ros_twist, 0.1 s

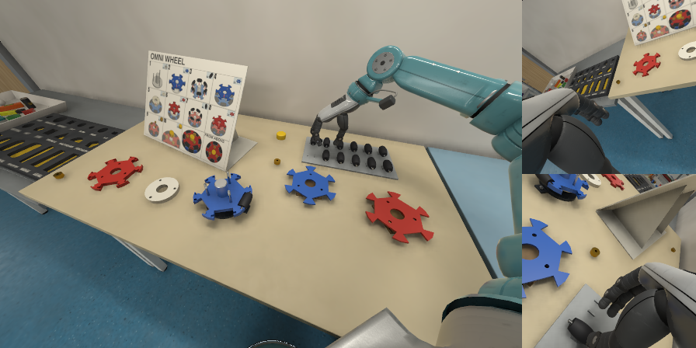R 552 -404 73, -9 -11 -99, 63 77 -14, 31, tips 15 24 125, 24 70 126, 7 70 125. L 331 438 268, 0 0 -100, -100 0 0, 96, tips 15 12 123, 21 -106 124, 4 -106 125. Base. Head -23 44. Camera 203 -31 382, 66 -27 -70, -38 -92 0

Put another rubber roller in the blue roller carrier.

right_twist: {linear: {x: -0.003, y: -0.011, z: -0.110}, angular: {x: 0.00, y: 0.00, z: 0.00}}
right_gripper: {position: 0.032}
right_thumb: {thumb_x: 0.000, thumb_y: 0.000, thumb_z: 0.000}
right_index: {index_x: 0.000, index_y: 0.000, index_z: 0.000}
right_middle: {middle_x: 0.000, middle_y: 0.000, middle_z: 0.000}
left_twist: {linear: {x: 0.000, y: 0.000, z: 0.000}, angular: {x: 0.00, y: 0.00, z: 0.00}}
left_gripper: {position: 0.096}
left_thumb: {thumb_x: 0.000, thumb_y: 0.000, thumb_z: 0.000}
left_index: {index_x: 0.000, index_y: 0.000, index_z: 0.000}
left_middle: {middle_x: 0.000, middle_y: 0.000, middle_z: 0.000}
cmd_vel: {linear: {x: 0.000, y: 0.000}, angular: {z: 0.00}}
head: {pan: 0.00, tilt: 0.00}
